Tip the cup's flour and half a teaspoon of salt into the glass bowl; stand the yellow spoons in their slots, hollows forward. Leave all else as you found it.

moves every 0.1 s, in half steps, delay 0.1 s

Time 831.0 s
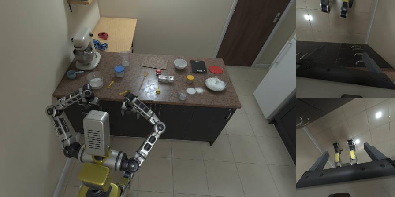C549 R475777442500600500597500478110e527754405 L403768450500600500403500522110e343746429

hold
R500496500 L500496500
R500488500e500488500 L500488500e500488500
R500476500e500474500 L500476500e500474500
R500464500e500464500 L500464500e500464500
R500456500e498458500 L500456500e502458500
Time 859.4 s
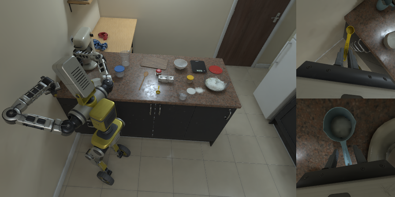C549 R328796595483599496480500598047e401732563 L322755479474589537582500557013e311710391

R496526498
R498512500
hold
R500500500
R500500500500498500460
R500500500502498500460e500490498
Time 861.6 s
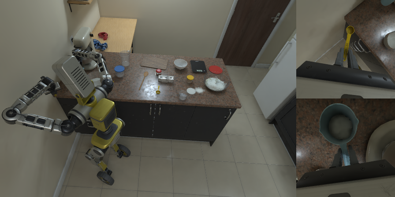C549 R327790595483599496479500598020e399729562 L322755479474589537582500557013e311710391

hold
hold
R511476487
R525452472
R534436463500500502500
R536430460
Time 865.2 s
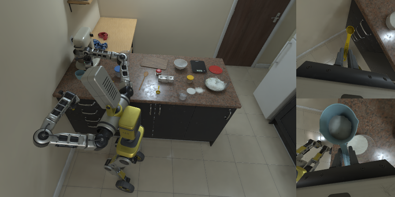C549 R374756542484598493463500593020e454716543 L368755443468589532572500570013e372710355

B433498529
R500500500 B431498531
B429498532
B427498532
B426498532
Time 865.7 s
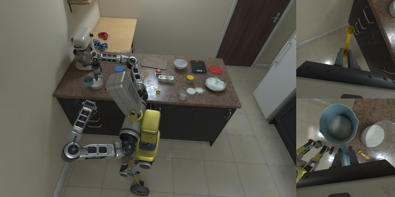C549 R394756525485598492454500589020e476716533 L398755426465589529564500577013e416710336

B425497532
B425497533
B424498533
B424498533
B425498533
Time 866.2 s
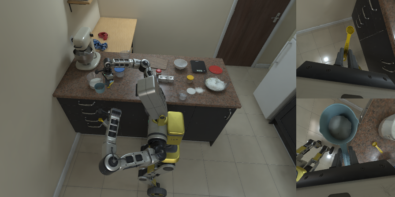C549 R424756505486598490442500582020e501716525 L442755407462589524553500585013e466710322

B426498533
B427498532
B428498532
B429498531
B431498530
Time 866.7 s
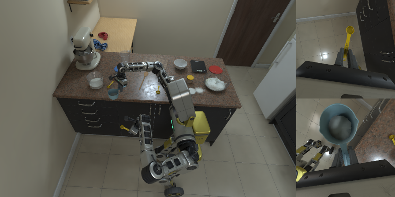C549 R453756490487598488432500574020e527716520 L482755396459589519542500591013e517710314

B433498529
B435498528
B438498527
B441499526
B444499525
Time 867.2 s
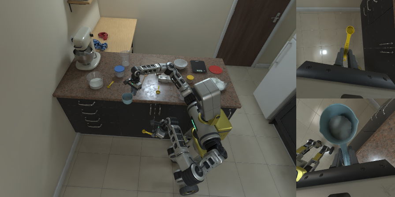C549 R478756482488598487426500567020e551716518 L516755390457589515533500594013e563710313

B448499523
B451499521
B455499520
B459499518
R500500502 L498500502 B463499516
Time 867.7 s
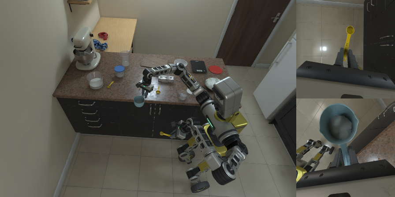C549 R502756476490598486420500559020e569716518 L549755388456589511524500597013e599710315

L498500502 B467500515
B471500513
B476500511
B481500508
B485500506
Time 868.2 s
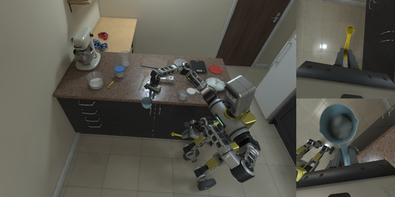C549 R516756473490598485416500555020e580716520 L567755389455589508519500598013e620710318

B490500504
B495500503
B498500499
B500500494
B500500487
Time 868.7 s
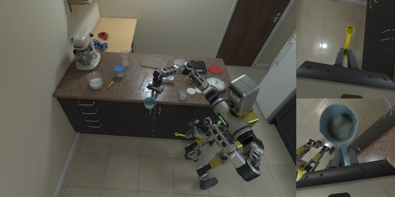C549 R519756473491598485416500554020e584716520 L572755389455589508518500598013e626710319

B500500480
B500500473
L500500502 B500500467
R500500502 B500500460
B500500454
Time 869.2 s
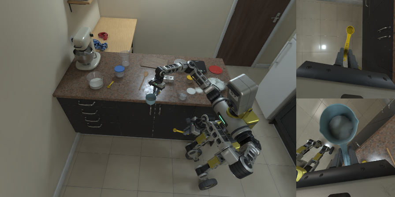C549 R524756485489598486421500561020e592716526 L569755397456589511526500597013e618710323

B500500449
B500500443
R502498500 B500500438
B500500433
B500500430
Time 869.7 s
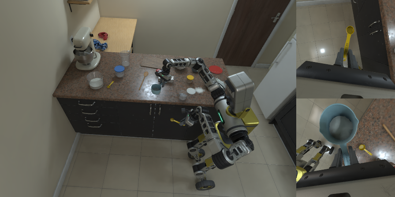C549 R539756512487598488434500575020e614716539 L565755416459589520545500590013e598710334

R500500500 B500500426
L500500502 B500500423
B500500420
R502500500 B500500417
B500500416
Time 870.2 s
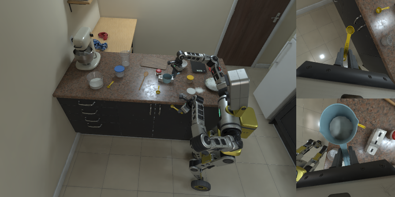C549 R568756543484598492458500591020e648717548 L567755444467589530568500574013e575710356

B500500415
B500500415
B500500415
B500500416
B500500417
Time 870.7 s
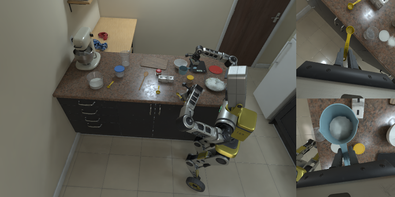C549 R611756567482598498489500599020e688717547 L578755474478589539588500548013e559710388

B500500419
B500500421
B500500424
B500500428
L500500498 B500500432
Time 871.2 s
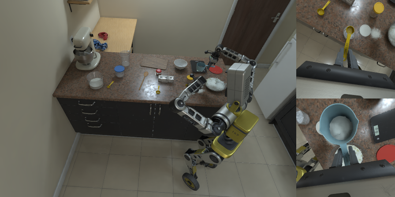C549 R652756576482598503516500599020e724717534 L595755495489589544597500523013e552710421

B500500436
B500500441
B500500446
R498498502 B500500452
L498500500 B500500458
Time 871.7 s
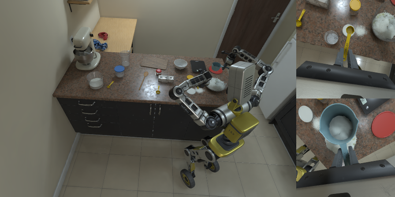C549 R692756574484598507541500591020e748717517 L616755510501589545600500497013e555710447

R498500500 B500500464
B500500470
B500500477
R498500500 B500500484
L498500500 B500500491
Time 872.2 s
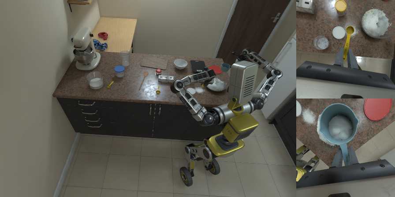C549 R711756569485598509553500585020e759717506 L627755516507589545599500484013e558710461

hold
hold
R492502497500486500500 L471500491
R482504496500472500500 L440500482
R475504493500462500500 L419500471
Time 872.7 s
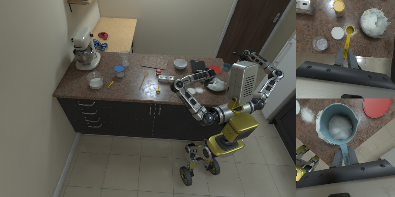C549 R712756569485598509551500586020e760717505 L626755516508589545598500482013e557710461

R475504493500458500500 L413500469
R477504494500458500500 L423500470e451524431
R475504493500458500500 L440502474e466518442
R475506491500456502500 L467502485
R477506492500456502500 L488500495
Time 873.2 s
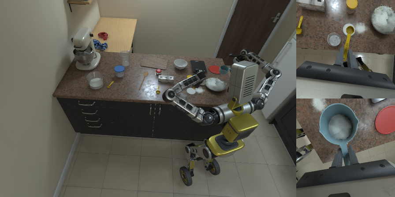C549 R706757567483599503519500598020e756717508 L607755509508589545598500482013e543718444

R477506492500456500500
R475506491500458500500
R475506489500458500500
R475504491500456500500
R477504492500456502500
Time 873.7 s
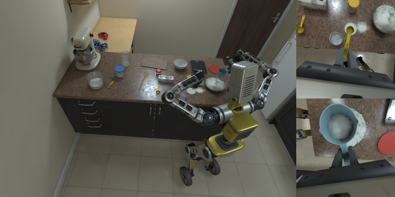C549 R699759564483598495474501597020e752717511 L605755508508589545598500482013e542718442

R477506492500458502500e483494508
R479506492500458500500
R477506492500456500500
R477506492500456500500
R477506492500456500500
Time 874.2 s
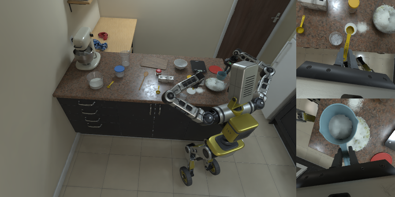C549 R692761562487598488437501578020e747717514 L605755508508589545598500482013e542718442

R479504492500458500500
R477506494500458500500
R477504494500456502500
R477506494500456502500
R479506494500458500500
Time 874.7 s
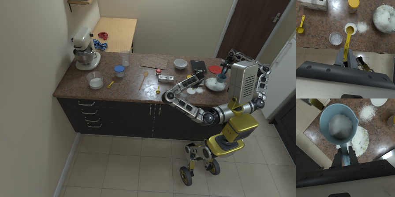C549 R686762560492598484411500546020e741717518 L605755508508589545598500482013e542718442

R479506494500458500500
R479506494500456500500
R479504494500456500500
R480504496500458500500
R478506496500458500500
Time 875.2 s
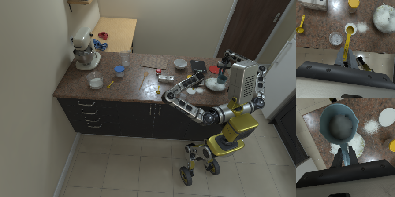C549 R680764558499598482400500507020e735718521 L605755508508589545598500482013e542718442

R478506496500456500500
R478504496500456500500e475496505
R478506496500458500500e477496504
R478506498500458500500e475498505
R478506500500456500500
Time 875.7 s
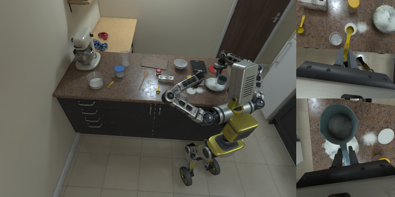C549 R675765557506598483404500471020e728718522 L605755508508589545598500482013e542718442

R478504500500456500500
R476504498500458500500
R476504500500458500500
R476506500500456500500
R478506500498456500500
